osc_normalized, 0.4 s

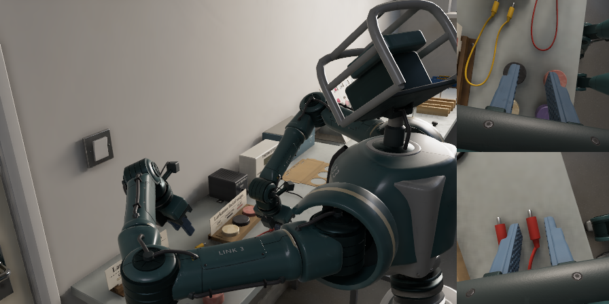R 379 -199 867, -4 -50 -86, -100 9 0, 28. L 461 158 1040, -3 -50 -86, -100 7 0, 32. Base. Camera -174 842 1604, 54 -75 -37, -82 -57 -4

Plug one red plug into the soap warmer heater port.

[0.000, -0.005, -0.002, 0.019, 0.006, -0.001, 0.99, 0.000, 0.000, 0.000, 0.000, 0.000, 0.000, 0.41, 0.000, 0.000, 0.000]
